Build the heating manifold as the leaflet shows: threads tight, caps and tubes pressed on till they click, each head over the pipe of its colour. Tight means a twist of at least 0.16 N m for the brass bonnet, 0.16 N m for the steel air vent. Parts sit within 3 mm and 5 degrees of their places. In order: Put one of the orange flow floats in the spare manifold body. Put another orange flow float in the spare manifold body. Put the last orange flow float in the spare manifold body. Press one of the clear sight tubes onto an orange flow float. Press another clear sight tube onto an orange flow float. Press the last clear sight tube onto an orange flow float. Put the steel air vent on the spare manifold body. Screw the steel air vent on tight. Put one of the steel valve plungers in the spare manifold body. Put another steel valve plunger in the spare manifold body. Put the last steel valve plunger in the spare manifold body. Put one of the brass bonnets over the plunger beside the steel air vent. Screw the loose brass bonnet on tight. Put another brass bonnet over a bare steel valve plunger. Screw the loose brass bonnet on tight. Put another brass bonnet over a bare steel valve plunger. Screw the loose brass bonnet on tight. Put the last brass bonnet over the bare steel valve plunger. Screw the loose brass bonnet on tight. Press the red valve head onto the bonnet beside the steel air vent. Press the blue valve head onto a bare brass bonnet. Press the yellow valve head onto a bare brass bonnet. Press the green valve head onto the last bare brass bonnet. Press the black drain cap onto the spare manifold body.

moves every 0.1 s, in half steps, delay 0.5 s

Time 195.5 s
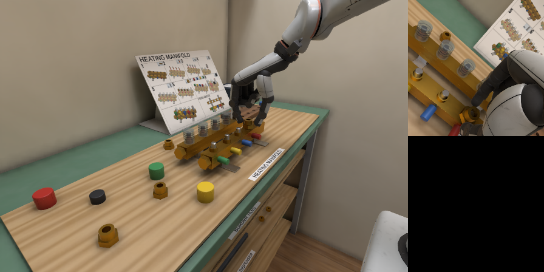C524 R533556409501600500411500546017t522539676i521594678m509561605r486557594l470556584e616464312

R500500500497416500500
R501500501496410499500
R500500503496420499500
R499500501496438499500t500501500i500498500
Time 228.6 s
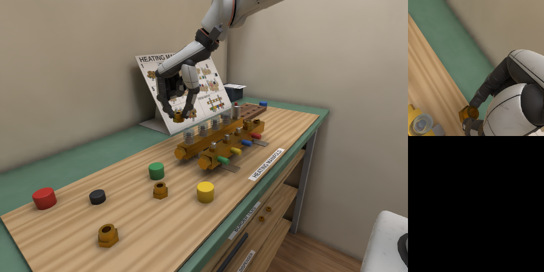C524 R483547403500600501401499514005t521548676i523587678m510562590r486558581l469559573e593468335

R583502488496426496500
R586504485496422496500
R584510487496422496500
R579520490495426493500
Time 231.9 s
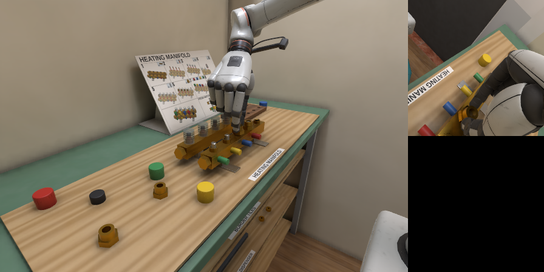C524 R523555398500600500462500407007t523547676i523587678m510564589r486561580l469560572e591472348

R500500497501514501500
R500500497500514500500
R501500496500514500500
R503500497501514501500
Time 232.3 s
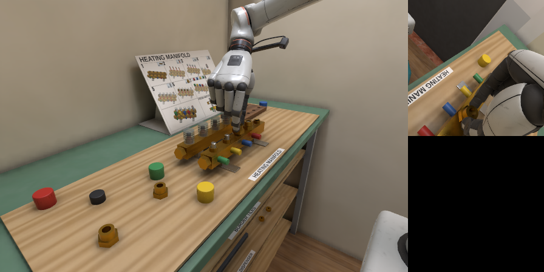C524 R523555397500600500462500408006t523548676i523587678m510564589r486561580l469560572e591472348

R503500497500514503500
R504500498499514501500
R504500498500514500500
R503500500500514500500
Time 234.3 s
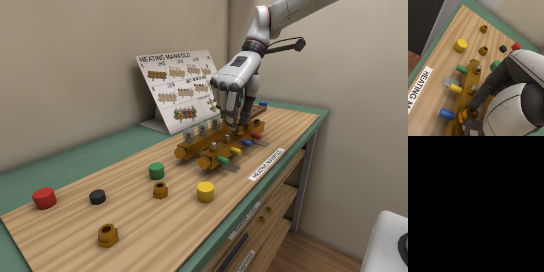C524 R523555398500600500428500431007t521546676i523585677m510564589r486561580l469560572e598468340

R504500496503576500500
R504500496503566503500
R501500496503556503500
R501500496503552500500
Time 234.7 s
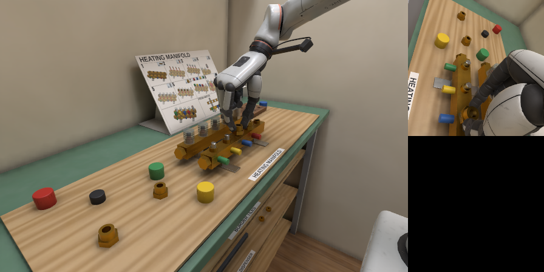C524 R524555398500600499409500458007t520547676i523586677m510564589r486561580l469560572e604465332

R501500496503550500500t506519494
R501500496503546500500
R503500497503542500500
R501500499501540499500
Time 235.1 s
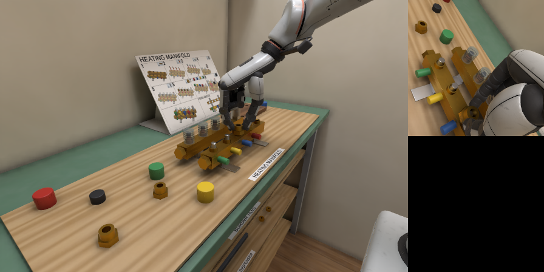C524 R524555398500600499401500511006t520547676i523586677m510564589r486561580l469560572e613464317

R500500497501540499500
R500500497501540499500
R500500497500542500500
R500500497500540500500
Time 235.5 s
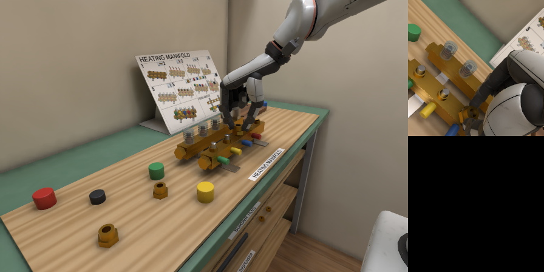C524 R524555398500600500412500547006t520548676i523587678m510564589r486561580l469560572e619464310

R500500497501540499500
R499500499501540499500
R499500499501548499500
R499500499500558497500
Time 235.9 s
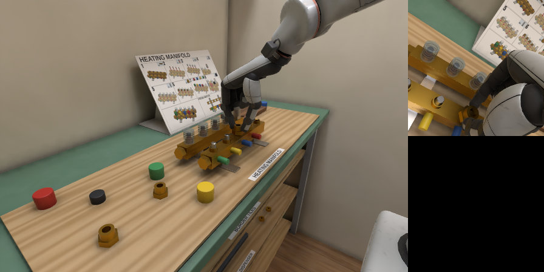C524 R524555397500600500430500571006t521548676i523587678m510564589r486561580l469560572e623465308

R499498499500564497500
R500498500500576497500
R500498500500592497500
R499498501500600497500
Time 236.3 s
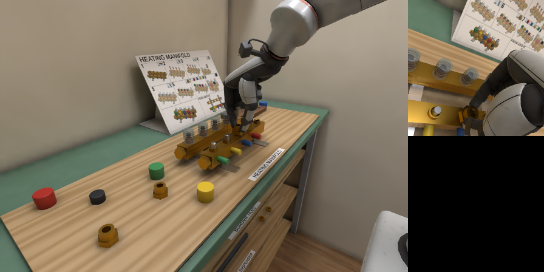C524 R524555397499600500455499589006t521548676i523587678m510564589r486561580l469560572e624465309

R499500501500602497500
R499500501498602496500
R500500503497600497500
R502500504497602497500
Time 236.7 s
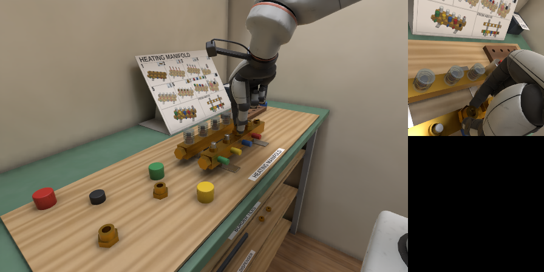C524 R525555397499600500502500600006t522548676i523587678m510564589r486561580l469560572e617464316

R502500504497604497500
R502500504499602499500
R503500503499600499500
R503500503497602500500
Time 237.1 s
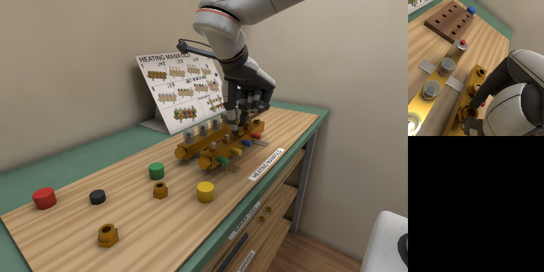C524 R524555397499600501571500571006t523548676i523587678m510564589r486561580l469560572e595466326

R503500503497604500500
R504500504497590500500
R506500502499568501500
R506498500499542501500
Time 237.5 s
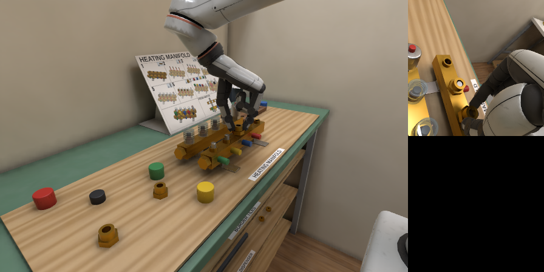C524 R524555397500600501600500501006t522548676i523586678m510564589r486561580l469560572e578473338

R506498500499516501500
hold
hold
R503498500
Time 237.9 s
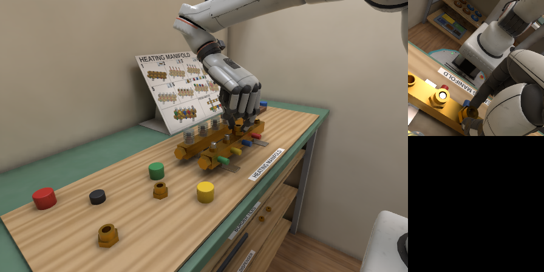C524 R524556397501600500575499434006t522548676i523587678m510564589r486561580l469560572e574480350

hold
hold
hold
R503498500
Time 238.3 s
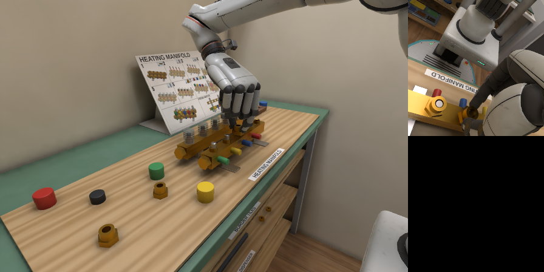C524 R524556397501600499562499421007t522547676i523586677m510564589r486561580l469560572e575480352

hold
hold
hold
R504498501500506500500t504517495i501486496
R506498500500512500500t502508498i501494498
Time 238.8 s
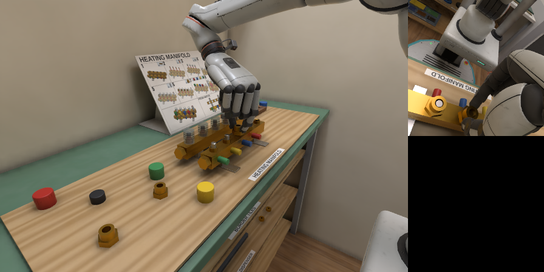C524 R524556397500600499562499421006t522547676i523586677m510564589r486561580l469560572e575480352

R506498500500506500500t500499500i501500500
R504496501500492500500i501501500
R504496501500468500500t501499500i500502500
R503498500501444501500t500499500i499502500
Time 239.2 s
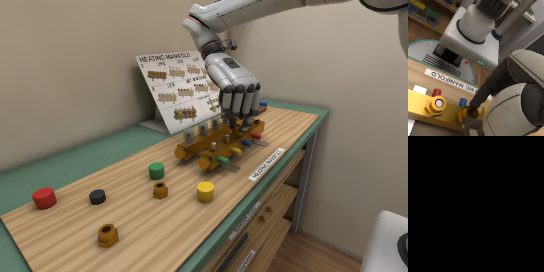C524 R524556397500600499562499421006t522547676i523586678m510564589r486561580l469560572e575480352

R501498499501416501500t500497500i499504500
R503498497501398499500t500496500
R503498497501392499500i500501500
R503498500501390499500t500498500i500501500m500498507r500500504l501498505
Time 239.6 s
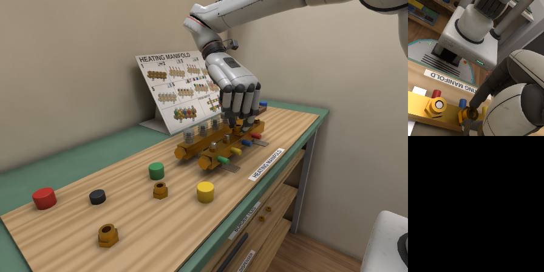C524 R524555397500600499563499422010t522545676i523588678m510564589r486561580l469560572e575480352

R500498500501390499500t499499500i499501500m500499508r500498505l500498504
R500496500503390500500t499499500m500499507r500497510l501497508
R501496499503392500500m500497506r500499506l500499505
R503496497501392501500m499498506r500500505l500500504
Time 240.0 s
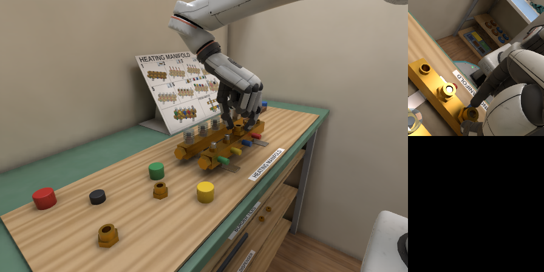C524 R524555397500600499597500477015t522542677i522592678m510564589r486561580l469560572e575477345

R501496499503396503500r500500503l501500502
R501496499503394503500m499500503r500500503l501500502
R503496497502398504500m500501503l501500502
R503496497502402504500r500499502l500500502
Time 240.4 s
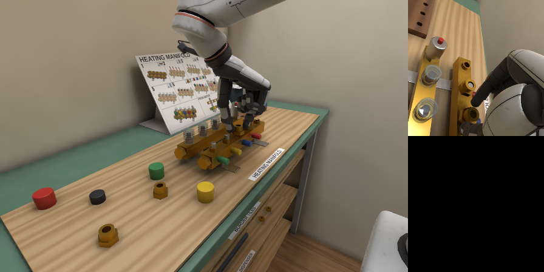C524 R524556398501600499582500557016t522540677i522593678m510562597r486558587l469556579e586469331

R503496497502418504500
R501496499502440504500m500501502l501499501
R503496500502452504500r500500501l501499501
R503496500500454503500
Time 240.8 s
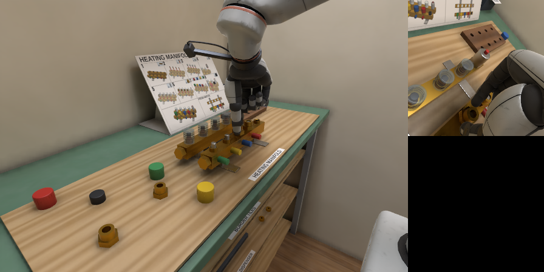C524 R524556397502600500517500598015t522540677i522594678m509560602r486558592l469556582e608464320

R503498500499454504500
R501498501499456504500
R501498501500460503500
R500498503500460503500
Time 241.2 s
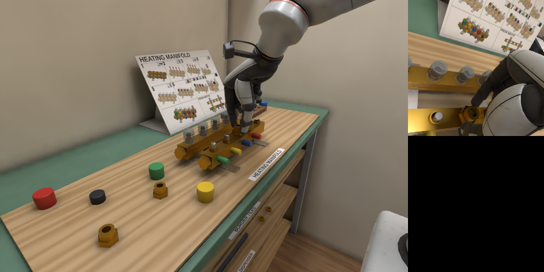C524 R524555397502600500462500592016t522540677i522594678m509561604r486557593l470556584e622464312

R500498503499460501500
R501498501499462501500
R501498501499460501500
R501498501497456503500
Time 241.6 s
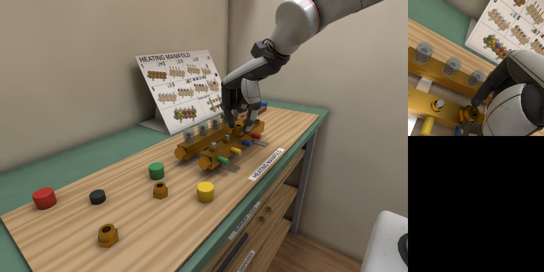C524 R524555397501600500433500574016t522540677i522594678m509561605r486557594l470555584e623465308

R500500500497452503500
R499498501499450501500
R499498501499450501500
R501498501497442500500
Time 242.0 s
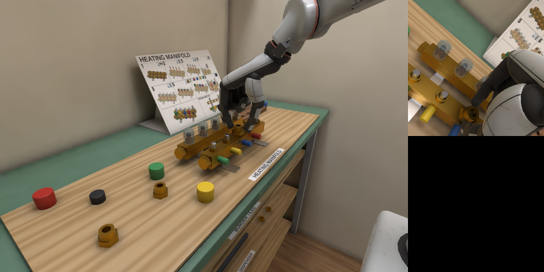C524 R524555397501600501414500551016t522540677i522594678m509561605r486557594l470555584e621464309

R501500501497430500500
R501500501497424500500
R500500500497416500500
R499500501496410499500
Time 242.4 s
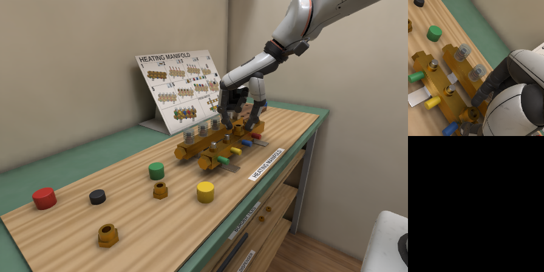C524 R524555397500600501401500517016t522540677i522594678m509561605r486557594l470555584e616464314

R500500503494420498500
R500502503496438496500t500501500
R500500500497460497500t500507500i500494500
R500500500497480497500t500512500i501489500
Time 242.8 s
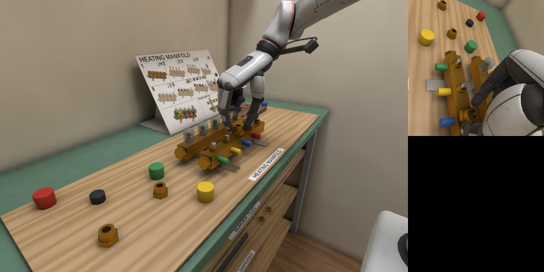C524 R524555397499600502407500463016t522540677i522594678m509561605r486557594l470555584e608464326

R500498500497492497500i501489500
R501498499499498499500t500502499i500498499r500500499
R501500499500520500500t501508496i501493496m500501497r500500496l500501497
R501502499500548500500t501516494i502486494m500499495l501500496
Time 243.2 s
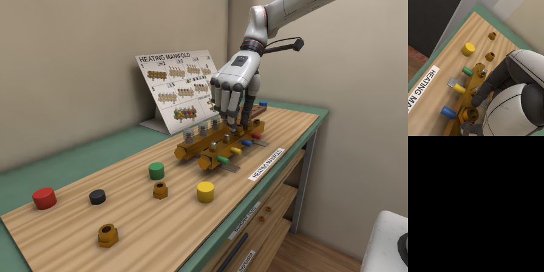C524 R524555397499600501439500421016t522540677i522593678m509561605r486557594l470555584e597468342

R503498500500572500500t502518494i503484494m500500495r500500496l501501496
R504498498501588501500m500500495r500500496l501501496
R503498497503590503500m500500495r500500496
R503496497503584503500t503517495m500500496r500501496l500501497
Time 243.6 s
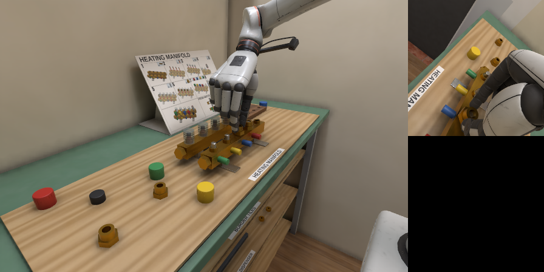C524 R524555397499600500443500418007t521546677i522587678m509561605r486557594l470555584e595470344

R503496497503578503500m500500496r500501496l500501497
R503496497503572503500m500500496r500501496l500501497
R503496497503560503500
R501498499504552501500t505517495m500500496r499501496l500501497
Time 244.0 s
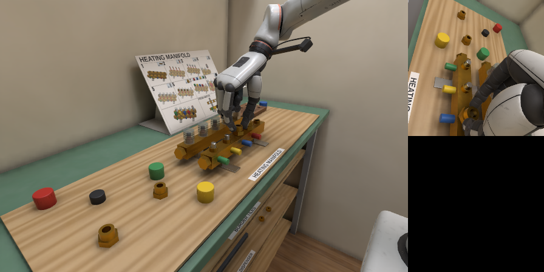C524 R524556397501600499408500461006t520547676i523586677m509562599r486557588l470557579e603466334

R501498499503548500500
R501498499503546500500m500501497r499502498l500501498
R501498499503546500500
R501498499503544500500m500502498r500502499
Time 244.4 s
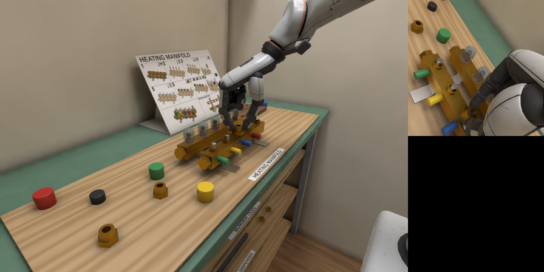C524 R524556397500600499401500516005t520548676i523587677m509562594r486558583l470558575e613464318

R501498499501542501500
R501498499501540501500
R501498499503540500500
R501498499501542499500
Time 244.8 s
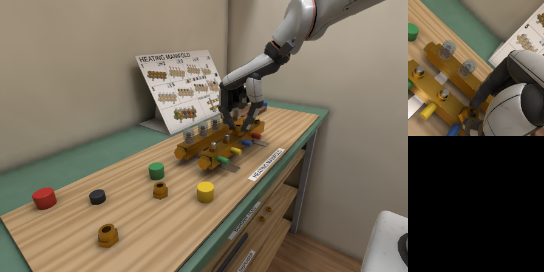C524 R524556397500600499413501550006t521548676i523587677m510562590r486559580l469559573e619464311

R501498499501546499500
R500498500501546499500
R499498499501546499500
R500498500501550499500
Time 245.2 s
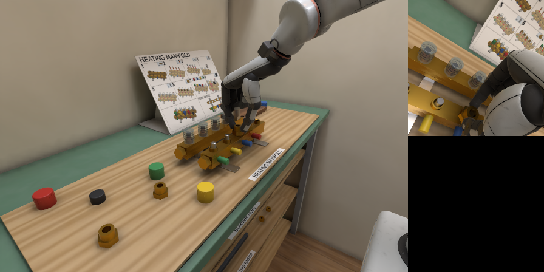C524 R524556397499600500433500574006t522548676i523587677m510564589r486561580l469559572e623465308

R500498500501566499500
R500498500501584499500
R500498500500592497500
R500498500500598497500
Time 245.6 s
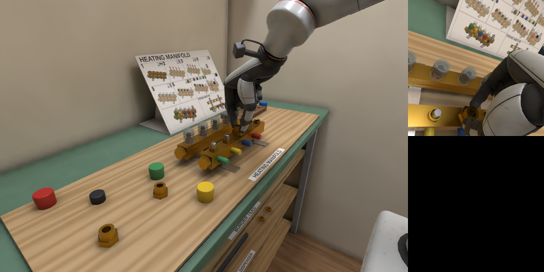C524 R524556397499600500462500592006t522548676i523587677m510564589r486561580l469559572e623465310

R500498503500602497500
R500498503499606499500
R500498503497610497500
R500498503497610497500
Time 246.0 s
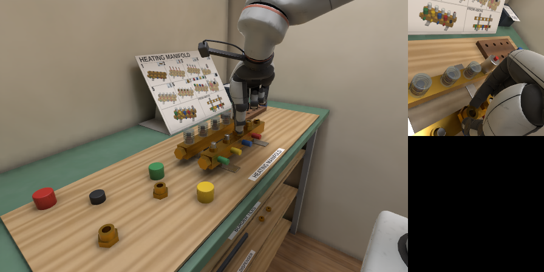C524 R524556397499600501514499599006t523548676i523587677m510564589r486561580l469559572e616464316

R503498503499610499500
R503498503499612499500
R503498503497612500500
R503500503497610500500
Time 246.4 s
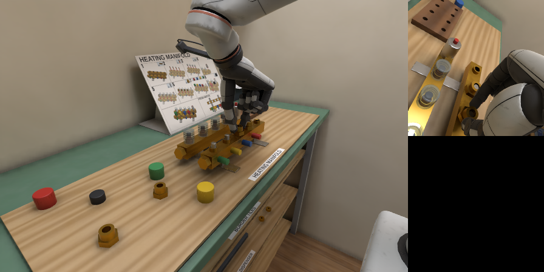C524 R524556397499600501580500561007t522547676i523587677m510564588r486561580l469559572e594466326

R504500501497602500500
R504498501497580500500
R504498501499550501500
R503498500499524501500
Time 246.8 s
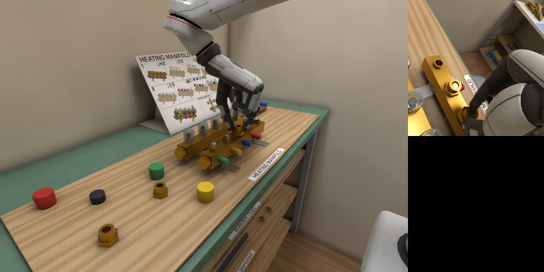C524 R524556397500600501598500482007t522547676i523587677m510564588r486561580l469559572e577474340

hold
hold
R506498500500504500500t503514496i501488497
R506498500500510500500t501505499i500495499
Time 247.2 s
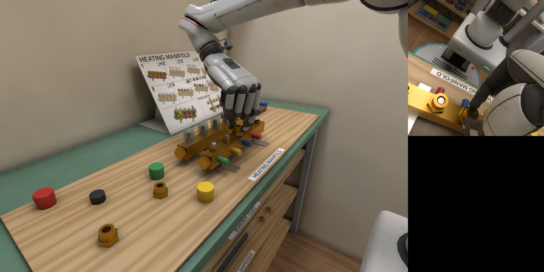C524 R524556397501600500566499425007t521547676i523586677m510564588r486561580l469559572e574480351

R503498500500504500500t500499500i500501500
R503498500500492500500
R503498500500468500500t501499500i501502500
R503498500501444501500t500498500i500502500
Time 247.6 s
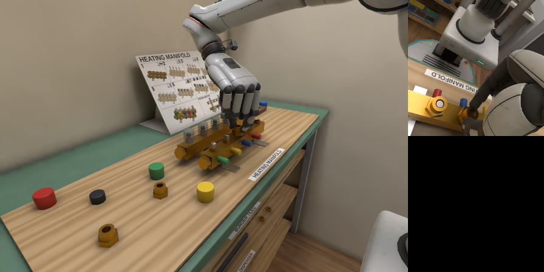C524 R524556397501600499561499421007t522547676i523586677m510564588r486561580l469559572e575480352

R500498497500418500500i500502500
R501498496500400500500t500498500
R501498496501392499500i500499500
R501498499501392499500t500497500i499500500m500498506r500499502l501497503
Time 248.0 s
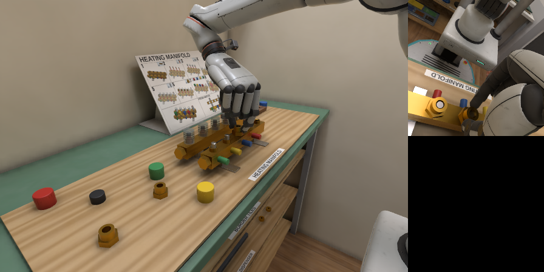C524 R524556397501600499563499422010t521545676i523588677m510564588r486561580l469559572e575480352

R501498499501388499500i499502500m500497510r500497509l501496505
R501498499503388500500t500497500m499498511l501497508
R501496499501392501500m499501506r500499505l500499505
R501496499501392501500i499501500m500500503r500500503l500500502
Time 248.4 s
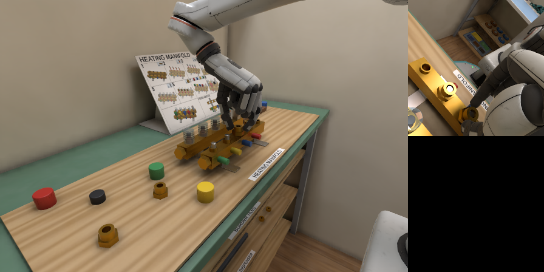C524 R524556397500600499597500476013t521543676i523590677m510564588r486561580l469559572e575477345

R503496497503394503500m500500503r500500503l501500502
R503496497503396503500m500500503l501500502
R503496497502400504500i500500501m500500503r500500503l501500502
R503498497502402504500m500500503r500500503l500500503
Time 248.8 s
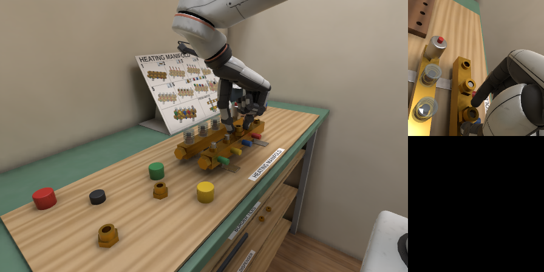C524 R524556397501600499583500556015t521540676i522592677m509561599r486558588l470555579e586469331

R503498497502420504500m500500503
R501496499502440504500
R501496501502450504500m499501502
R501496501500454503500
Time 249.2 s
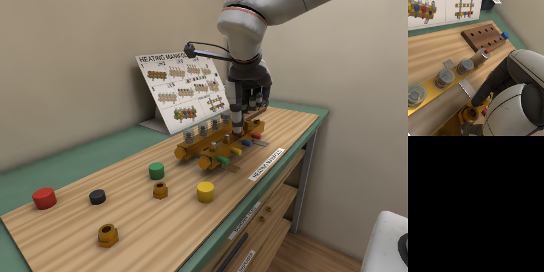C524 R524556397502600500517500599016t521540676i521594677m509561602r486558591l470555582e608464320

R503498500499456504500
R501498501499456504500
R501498501500460503500
R501498501500460503500
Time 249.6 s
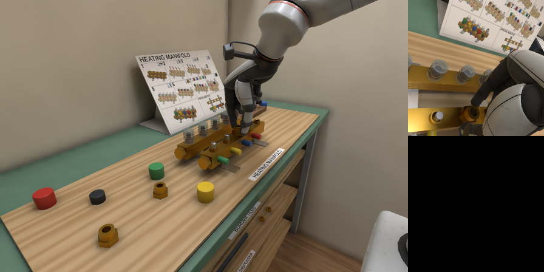C524 R524556397502600500462500592016t521540676i522594678m509561605r486558594l469555584e622464312

R501498501499460501500
R501498501499462501500
R501500501499460501500
R501500501497456503500
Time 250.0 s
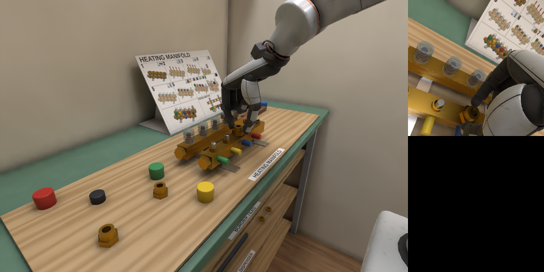C524 R524556397501600501433500574017t521540676i522594678m509562606r486558594l469555584e623465308

R500500500497452503500
R499496501499452501500
R500498500499450501500
R501500501497440500500
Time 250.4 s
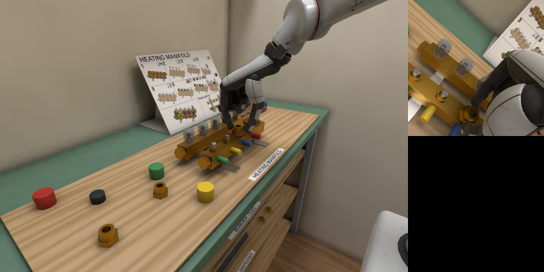C524 R524556397501600501414500551017t521540676i522594678m509562606r486558594l469555584e621464309

R500500503497432500500
R500500503497424500500
R500498500496418499500
R500498500496410499500
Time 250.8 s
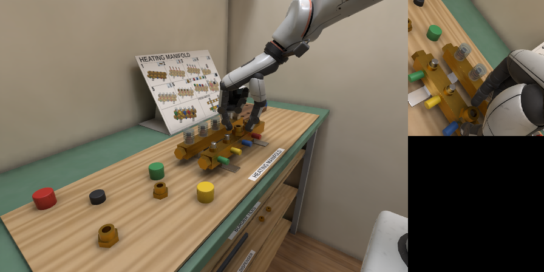C524 R524556397500600502401500517017t521540676i522594678m509562606r486558594l469555584e616464314

R500500500496418499500
R500502500496436496500t500501500i500497499
R500500500496460496500t500506501i500491500
R500498500497480497500t500511500i501487500
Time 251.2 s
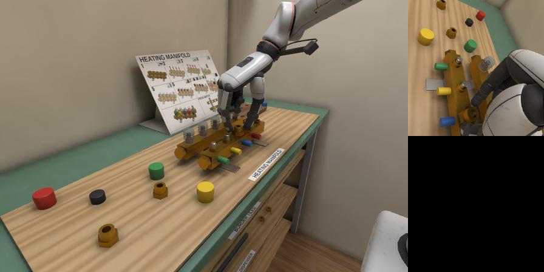C524 R524556397499600502407500464017t521540676i522594678m509562606r486558594l469555584e608464326

R501498499499492499500t500511500
Rt500504499i500496498m500500499
R503500500499520499500t501510496i502489495m500500496r500500496l501501497
R503502500499548499500t502518494i503482493m500499495l501501496
